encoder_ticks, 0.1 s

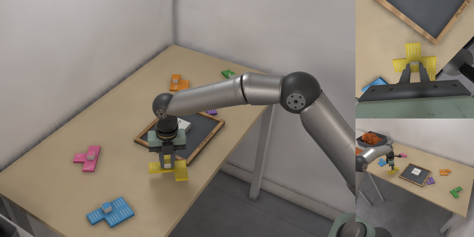R joints -3 40 11 77 -8 63 -115, 643 102 72, 0 0 -100, -77 -64 -1, 21. Torso joints 384. Base. Camera 129 811 965, 43 -64 -63, -83 -55 -1
2016,2505,2173,2923,1960,2769,741,21,384,0,0,2048

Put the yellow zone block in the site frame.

2015,2502,2136,2913,1985,2781,865,0,384,0,0,2048
